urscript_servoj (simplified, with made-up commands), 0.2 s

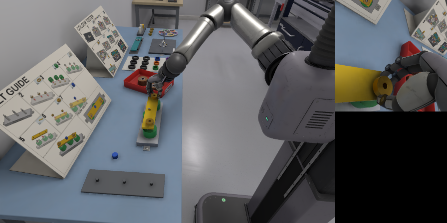R joints 129 56 34 123 57 69 -70, 474 -238 890, 0 0 -100, 79 -62 0, 19, tips 7 23 103, 23 55 105, 5 55 105, -8 34 49. Torso joints 744. Base. Camera 374 466 1396, 5 -77 -64, -100 -9 3
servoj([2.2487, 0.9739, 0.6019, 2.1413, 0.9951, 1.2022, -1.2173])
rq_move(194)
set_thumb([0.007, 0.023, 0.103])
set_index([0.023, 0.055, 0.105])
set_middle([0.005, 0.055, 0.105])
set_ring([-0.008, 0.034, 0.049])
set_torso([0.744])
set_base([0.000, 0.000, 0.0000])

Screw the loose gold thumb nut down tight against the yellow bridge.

servoj([2.2347, 0.9462, 0.6165, 2.1286, 1.0276, 1.2442, -1.1494])
rq_move(242)
set_thumb([0.021, 0.051, 0.091])
set_index([0.018, 0.038, 0.099])
set_middle([0.004, 0.039, 0.098])
set_ring([-0.008, 0.035, 0.048])
set_base([0.000, 0.000, 0.0002])
